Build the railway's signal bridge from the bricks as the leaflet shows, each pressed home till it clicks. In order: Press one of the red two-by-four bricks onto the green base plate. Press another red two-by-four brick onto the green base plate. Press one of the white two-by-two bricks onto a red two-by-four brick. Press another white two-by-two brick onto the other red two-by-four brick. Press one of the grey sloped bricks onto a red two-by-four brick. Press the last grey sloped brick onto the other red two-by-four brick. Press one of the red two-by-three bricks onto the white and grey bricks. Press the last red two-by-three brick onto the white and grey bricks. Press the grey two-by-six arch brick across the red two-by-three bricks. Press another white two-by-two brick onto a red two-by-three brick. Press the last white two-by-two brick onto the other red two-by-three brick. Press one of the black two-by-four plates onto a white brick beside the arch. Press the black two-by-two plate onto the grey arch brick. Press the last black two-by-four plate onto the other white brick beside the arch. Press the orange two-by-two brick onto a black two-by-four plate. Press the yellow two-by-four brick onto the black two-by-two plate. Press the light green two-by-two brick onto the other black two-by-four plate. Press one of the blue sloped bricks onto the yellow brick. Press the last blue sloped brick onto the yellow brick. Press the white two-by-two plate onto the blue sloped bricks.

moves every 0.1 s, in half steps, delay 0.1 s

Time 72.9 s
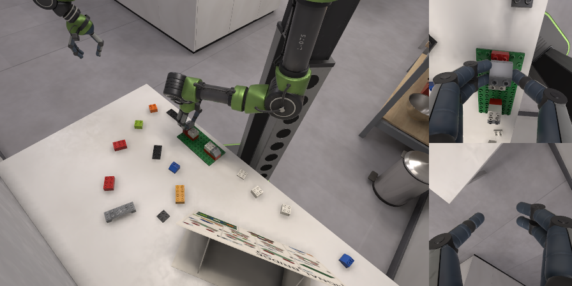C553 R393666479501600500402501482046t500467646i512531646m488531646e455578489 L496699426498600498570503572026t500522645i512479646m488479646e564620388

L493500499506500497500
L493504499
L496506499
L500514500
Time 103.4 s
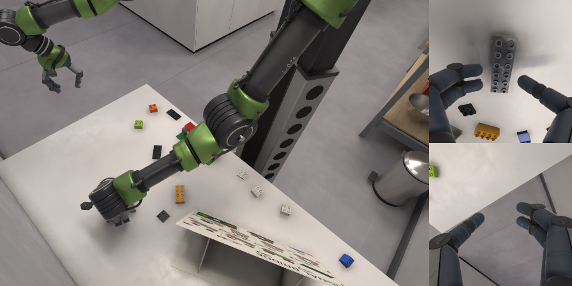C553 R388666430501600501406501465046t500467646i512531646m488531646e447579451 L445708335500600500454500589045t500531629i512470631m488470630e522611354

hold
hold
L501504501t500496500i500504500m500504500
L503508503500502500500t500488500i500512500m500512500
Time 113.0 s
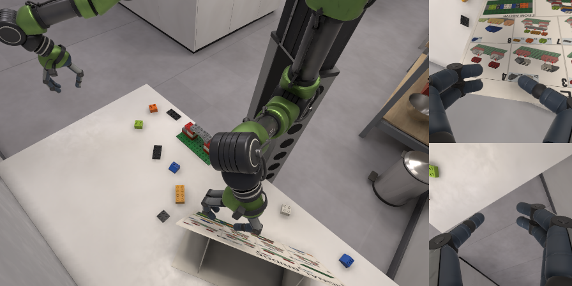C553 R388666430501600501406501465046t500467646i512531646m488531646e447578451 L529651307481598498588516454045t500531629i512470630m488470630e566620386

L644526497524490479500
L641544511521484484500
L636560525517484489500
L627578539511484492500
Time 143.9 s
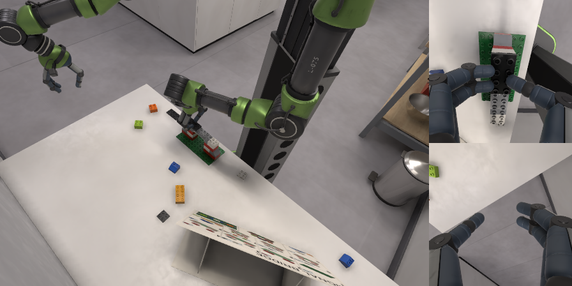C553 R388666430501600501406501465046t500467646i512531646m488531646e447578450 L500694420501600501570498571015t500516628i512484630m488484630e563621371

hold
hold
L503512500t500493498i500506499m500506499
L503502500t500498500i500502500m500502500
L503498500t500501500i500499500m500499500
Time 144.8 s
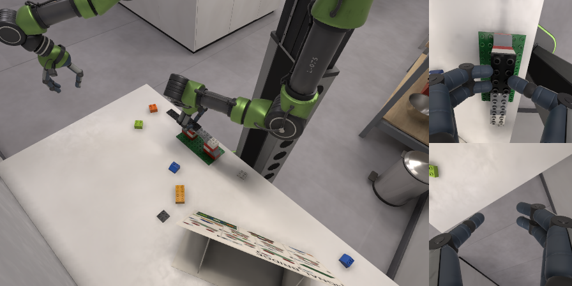C553 R388666430501600501406501465046t500467646i512531646m488531646e447579451 L500693420501600501570499571022t500520627i512480630m488481629e564621371

L493460465t500511502
L480464424500498503500m500492501
L469476390499496504500
L456494366499494507500t500502500i500498500
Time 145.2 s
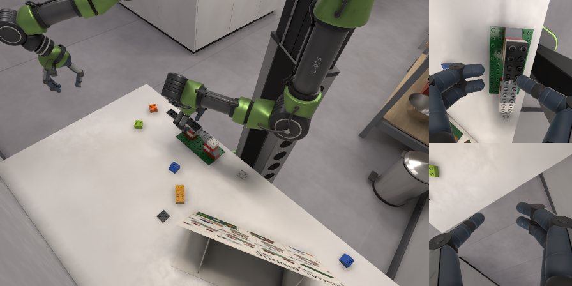C553 R388666430501600501406501465046t500467646i512531646m488531646e447578451 L497688410500600501569499572043t500530629i512471630m488471630e566621370

L450506360499492510500
L448516357497492511500
L446520356496492513500
L448526354492494511500
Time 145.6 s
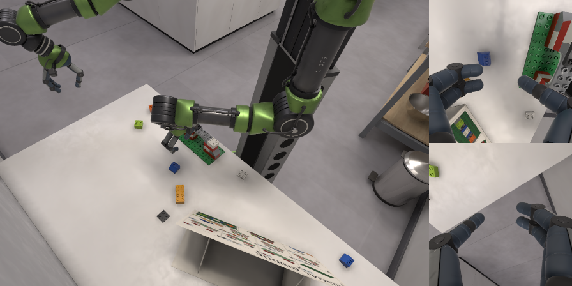C553 R388666430501600501406501465046t500467646i512531646m488531646e447578451 L487690385494600501566503575045t500531629i512470630m488470630e565621373

L452530353490496510500
L460536350490498507500
L465538349
L476544352493502499500
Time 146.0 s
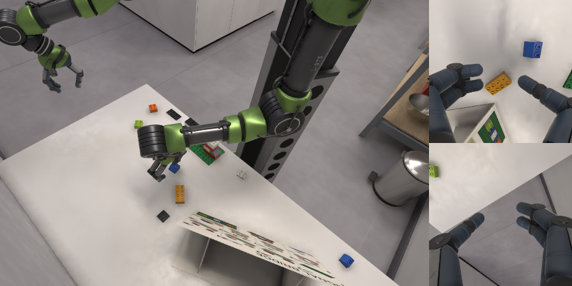C553 R388666430501600501406501465046t500467646i512531646m488531646e447578451 L480695360489599498564509576045t500532629i512470630m488470630e556621372

L486550359496502493500
L501556383499504487500
L511558409504504484500
L516556445506504486500
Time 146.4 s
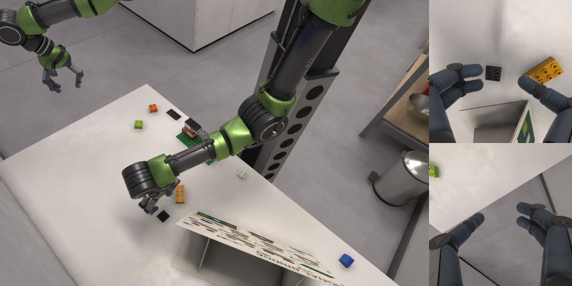C553 R388666430501600501406501465046t500467646i512531646m488531646e447579451 L479705338495600498566504575045t500532629i512470630m488470630e542619364

L514546472504504490500
L510528490
L504512499
hold
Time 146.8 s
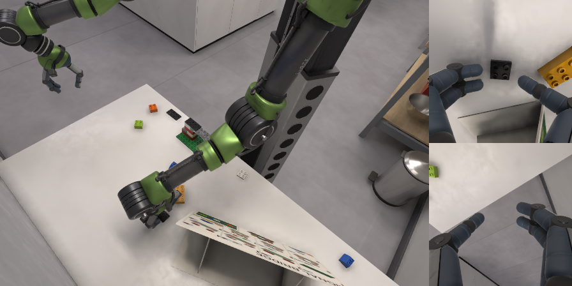C553 R388666430501600501406501465046t500467646i512531646m488531646e447579451 L480711335500600501568500574045t500532629i512470630m488470630e536617360

hold
hold
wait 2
L501504499t500492500i500508500m500508500
L500508497500498500500t500488500i500512500m500512500
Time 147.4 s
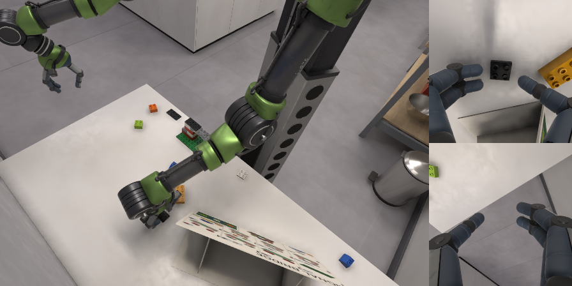C553 R388666430501600501406501465046t500467646i512531646m488531646e447579451 L480711335500600500568500574045t500531629i512470630m488470630e536617360

L500512497t500489500i500512500m500511500
L500512497t500498499i500502499m500502499
L503512500t500498500i500502500m500502500
L503508500t500497499i500502499m500502499
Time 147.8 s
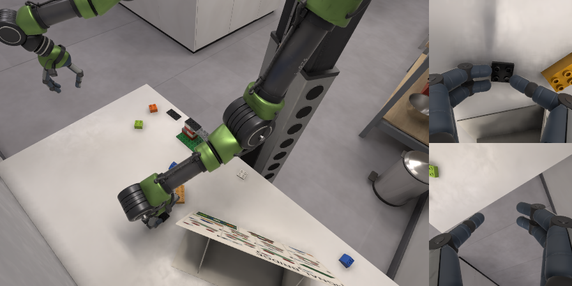C553 R388666430501600501406501465046t500467646i512531646m488531646e447579451 L480713334500600500567500574024t500521629i512480630m488480630e534617359

L501508501t500493498i500505499m500505499
L501508501t500499500i500501500m500501500
L501506501t500497499i500503499m500503499
Lt500502502i500500501m500499501
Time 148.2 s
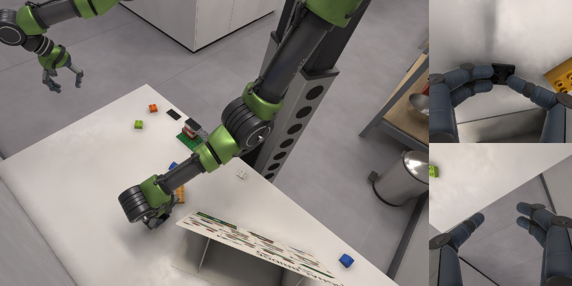C553 R388666430501600501406501465046t500467646i512531646m488531646e447579451 L480715334500600500567500574017t500517627i512483630m488483630e534616358

hold
Lt500503503i500499501
Lt500503503
Lt500499502i500504500m500504500
L501504501t500497501i500505500m500505500
Lt500496501m500505500
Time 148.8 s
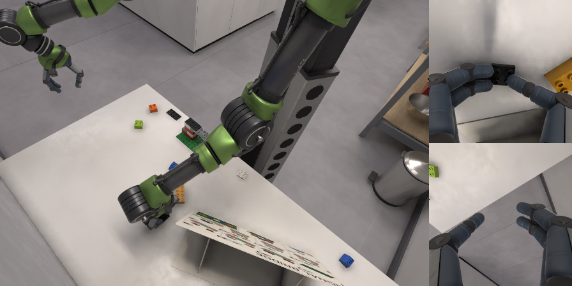C553 R388666430501600501406501465046t500467646i512531646m488531646e447579451 L480715334500600500567500574015t500516629i512484631m488484631e533616358

Lt500499500i500501499m500501499
L501504501t500497498i500503498m500503498
L499490499497500503500t500496498
L493470499494500506500t500495498i500505498m500505498
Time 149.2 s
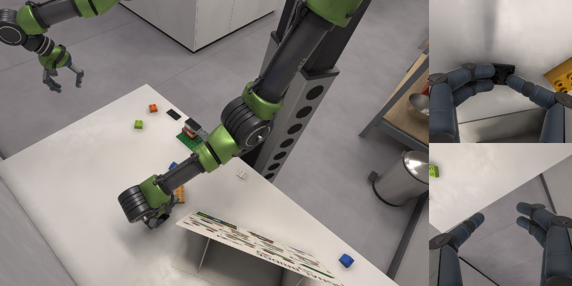C553 R388666430501600501406501465046t500467646i512531646m488531646e447578451 L480715334500600500567500574015t500516629i512485631m488484631e534616358

L489444508493498510500t500494497
L489426525493496513500
L496422552493494516500
L501426578494494517500t500492496i500506497m500506497
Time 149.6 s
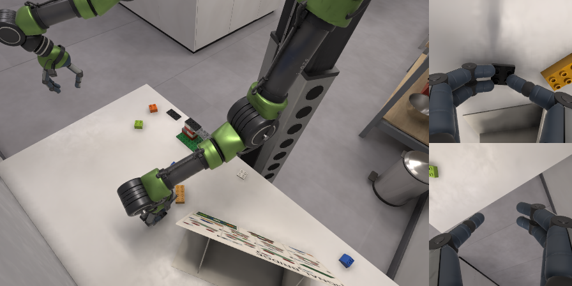C553 R388666430501600501406501465046t500467646i512531646m488531646e447579451 L477706336494600496566507575015t500516629i512485631m488485631e543619364

L514436602497494514500
L524444617501496510500
L535454629504498504500t500491495i500507497m500507497
L544460634506498500500
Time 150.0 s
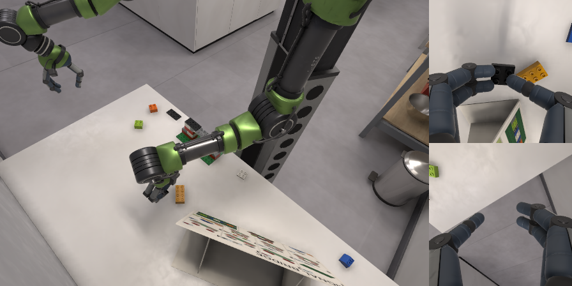C553 R388666430501600501406501465046t500467646i512531646m488531646e447578451 L479695353487599494562513577015t500516629i512485631m488485631e558621372

L554466636507500496500
L562470633508502494500
L568476630508504489500
L572480626507506487500
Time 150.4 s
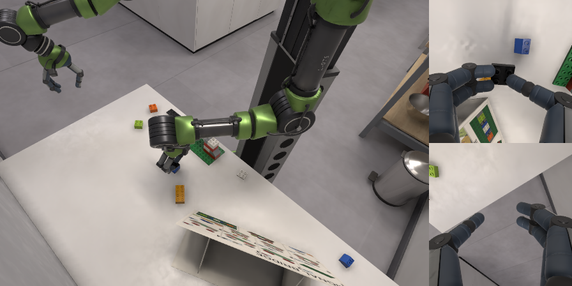C553 R388666430501600501406501465046t500467646i512531646m488531646e447578451 L488689376489599497563509577015t500516629i512485631m488485631e570620374

L574486624506508486500
L574490622504508487500t500490494i500508496
L569500614503508489500
L561506606503506492500
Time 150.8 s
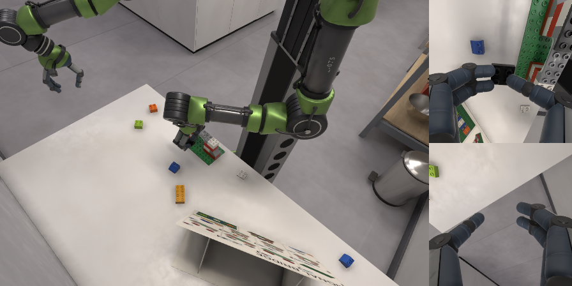C553 R388666430501600501406501465046t500467646i512531646m488531646e447578451 L501687397497600499566503575015t500516629i512485631m488485631e576619369

L547518586503504494500
L533524564
L517520537
hold
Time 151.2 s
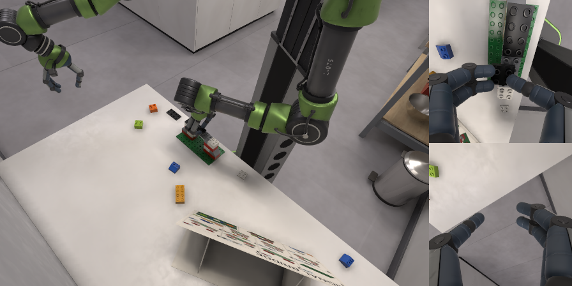C553 R388666430501600501406501465046t500467646i512531646m488531646e447578451 L508689411500600499568501573015t500516629i512485631m488485631e575619366

hold
L504500501
hold
hold
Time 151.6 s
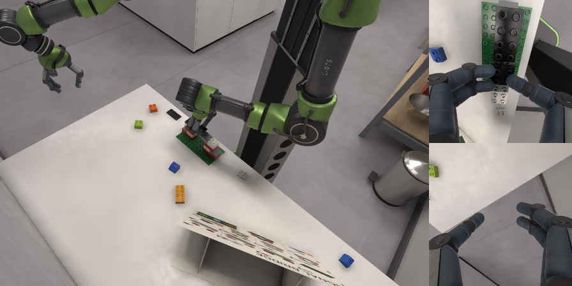C553 R388666430501600501406501465046t500467646i512531646m488531646e447578451 L509690412500600500568500573015t500516629i512485631m488485631e575619366

L501506501500502500500
L501512501501504499500
L501516501
L503518500
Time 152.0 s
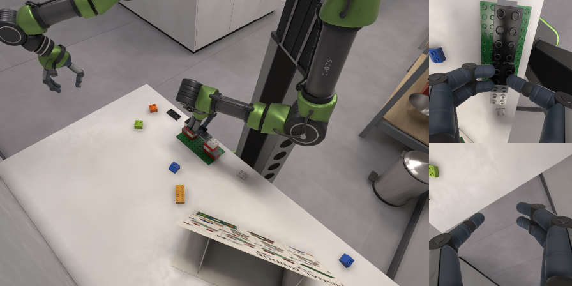C553 R388666430501600501406501465046t500467646i512531646m488531646e447578451 L509692412500600500569500572015t500516629i512485631m488485631e574620366

L503518500
L503518500
L503520500
L503522500
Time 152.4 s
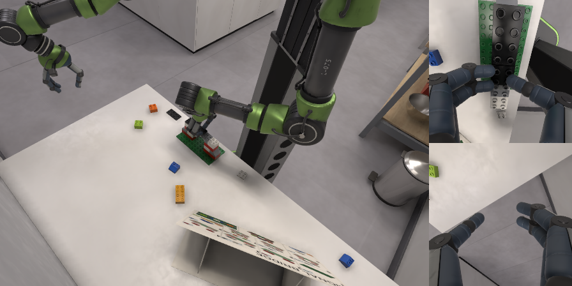C553 R388666430501600501406501465046t500467646i512531646m488531646e447578451 L509694412500600501569499572015t500516629i512485630m488485630e574620366

hold
hold
L501516499
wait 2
L501508499t500495499i500504499m500504499
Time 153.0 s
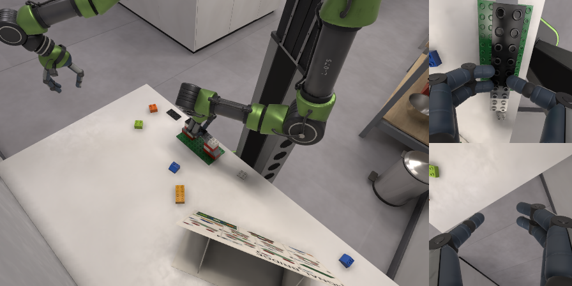C553 R388666430501600501406501465046t500467646i512531646m488531646e447578450 L509694412500600501570499572015t500516627i512484630m488484630e574620367

L501502499t500499500i500501500m500501500
L501498499t500502500i500498500m500498500
L503496500t500503500i500497500m500497500
L503492500t500504500i500495500m500495500
L503486503t500508500i500491500m500491500
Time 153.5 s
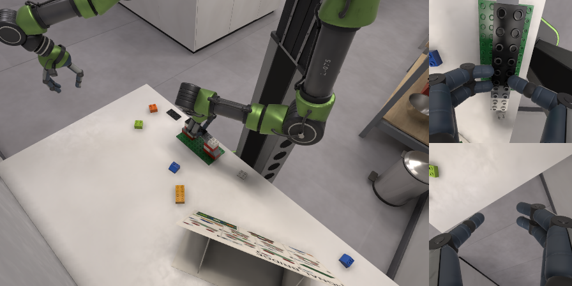C553 R388666430501600501406501465046t500467646i512531646m488531646e447578451 L509694412501600501570499572021t500519628i512482630m488482630e574620366

L494470511t500511501i500488500m500488500
L483460525499498501500t500510502i500490501m500490501
L455464557
L431484586500496500500
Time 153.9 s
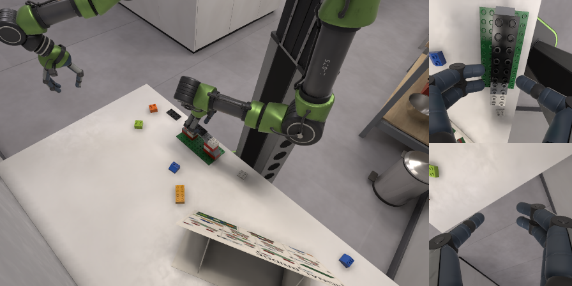C553 R388666430501600501406501465046t500467646i512531646m488531646e447578451 L506688416500600500569500572043t500530629i512470631m488471630e571620367

L414508606i500499500
L414524609500496500500
L419538603
L428546595
